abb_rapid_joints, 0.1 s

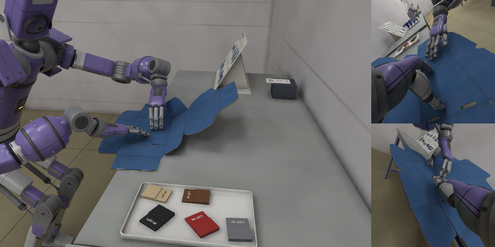R joints 58 52 -29 125 59 -57 0, 494 -124 757, 17 17 -97, 66 71 24, 25, tips 56 104 74, 26 143 97, 4 145 111, -17 145 97. L joints 99 29 -54 85 86 -78 -38, 574 45 797, 0 -1 -100, -13 99 -1, 88, tips 15 5 124, 21 -98 125, 5 -98 125, -13 -99 122. Torso joints 260. Base. Camera 849 -1053 1300, -13 90 -41, 99 14 1
T_ROB_R: MoveAbsJ [58.2,51.6,-28.8,124.9,58.9,-57.0,-0.1], vmax, fine, tool0;
T_ROB_R: g_MoveTo 24.9;
T_ROB_R: Set_thumb [55.8,104.0,74.3];
T_ROB_R: Set_index [26.5,142.9,97.2];
T_ROB_R: Set_middle [3.7,144.8,110.9];
T_ROB_R: Set_ring [-17.4,145.1,97.1];
T_ROB_L: MoveAbsJ [99.5,29.3,-53.8,84.8,86.2,-78.0,-37.6], vmax, fine, tool0;
T_ROB_L: g_MoveTo 88.0;
T_ROB_L: Set_thumb [15.1,4.8,124.4];
T_ROB_L: Set_index [21.5,-98.4,125.3];
T_ROB_L: Set_middle [4.6,-98.0,124.9];
T_ROB_L: Set_ring [-12.7,-98.7,121.7];
Set_torso [259.6];
Set_base [0.0,0.0,0.0];

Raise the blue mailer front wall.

T_ROB_R: MoveAbsJ [60.5,54.7,-27.4,126.6,65.0,-60.4,-1.1], vmax, fine, tool0;
T_ROB_R: g_MoveTo 19.4;
T_ROB_R: Set_thumb [55.6,104.1,74.2];
T_ROB_R: Set_index [26.0,143.4,96.7];
T_ROB_R: Set_middle [3.7,134.8,117.9];
T_ROB_R: Set_ring [-18.3,145.7,96.6];
T_ROB_L: MoveAbsJ [98.1,29.2,-54.3,84.3,85.4,-77.0,-38.5], vmax, fine, tool0;
T_ROB_L: g_MoveTo 88.1;
T_ROB_L: Set_thumb [15.2,4.7,124.4];
T_ROB_L: Set_index [21.4,-98.5,125.3];
T_ROB_L: Set_middle [4.3,-98.7,125.4];
T_ROB_L: Set_ring [-12.7,-98.8,121.7];
Set_base [-0.1,0.0,0.0];
